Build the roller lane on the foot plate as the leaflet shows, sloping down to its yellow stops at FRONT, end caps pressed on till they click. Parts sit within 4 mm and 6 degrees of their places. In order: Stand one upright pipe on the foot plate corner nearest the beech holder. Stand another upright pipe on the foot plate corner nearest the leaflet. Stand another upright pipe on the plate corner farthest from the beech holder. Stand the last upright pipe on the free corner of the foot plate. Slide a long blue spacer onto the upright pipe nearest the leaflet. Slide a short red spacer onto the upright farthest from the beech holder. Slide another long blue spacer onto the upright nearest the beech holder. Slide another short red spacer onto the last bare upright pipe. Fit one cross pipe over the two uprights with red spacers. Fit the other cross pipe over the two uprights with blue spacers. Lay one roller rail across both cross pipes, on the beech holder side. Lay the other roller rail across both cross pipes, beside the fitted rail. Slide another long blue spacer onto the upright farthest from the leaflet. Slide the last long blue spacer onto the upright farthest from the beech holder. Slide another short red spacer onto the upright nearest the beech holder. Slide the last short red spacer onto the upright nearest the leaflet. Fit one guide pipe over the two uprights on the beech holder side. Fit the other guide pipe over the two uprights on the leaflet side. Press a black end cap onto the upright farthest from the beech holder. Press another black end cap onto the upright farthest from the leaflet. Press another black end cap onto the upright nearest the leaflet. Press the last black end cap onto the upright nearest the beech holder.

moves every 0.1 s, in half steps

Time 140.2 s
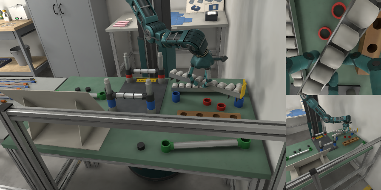C533 R553633468500600500433500426037t500465653i520512650m481511651e507581510

Ri498487497m507485494 B451502442
R502498501498502499500i498487497m507485494 B445503434
R500498500i498487497m507485494 B440504428
Ri498487497m507485494 B437504423
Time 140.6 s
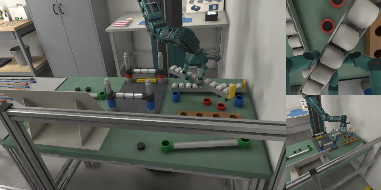C533 R548633473500600500420500440037t500465653i520512650m481511651e511581524

Ri498487497m507485494 B435505421
R502498501i498487497m507485494 B434505420
Ri498487497m507485494 B435505422
Ri499487497m507485494 B437505426
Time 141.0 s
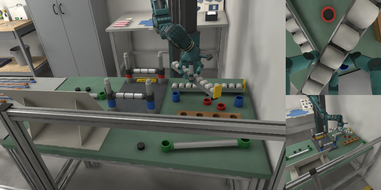C533 R543632483500600499407500463037t500465653i520512650m481511651e519581540

Ri499487497m507485494 B441504430
Ri499487497m507485495 B447504437
Ri499487497m507485495 B454503444
Ri499487497m507485495 B461502454
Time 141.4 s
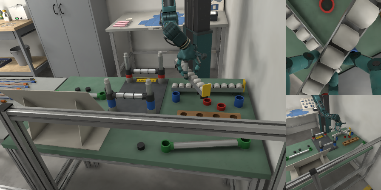C533 R541632490500600499402500480037t500465653i520512650m481511651e528581551

R498498499i499487497m507485494 B469502465
R499498497i499487497m507485494 B479501475
Ri499487497m507485494 B489501487
Ri499487497m507485494
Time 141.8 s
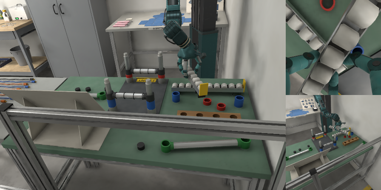C533 R542632492500600500401499486037t500465653i520512650m481511651e533581555

R496500499i499487497m507485494
Ri499487497m507485494
Ri499487497m507485494
Ri499487497m507485494
